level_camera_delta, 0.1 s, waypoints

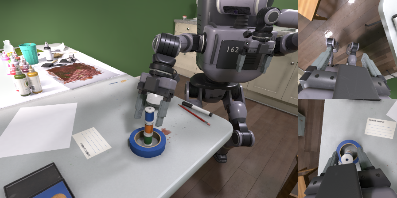R 9 291 423, -22 90 -38, -87 0 50, 59. L 447 237 735, 0 100 0, -100 0 3, 94. Camera 391, 2 48 88, 100 -4 0

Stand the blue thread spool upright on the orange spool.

R503494505500500500508 L500499500
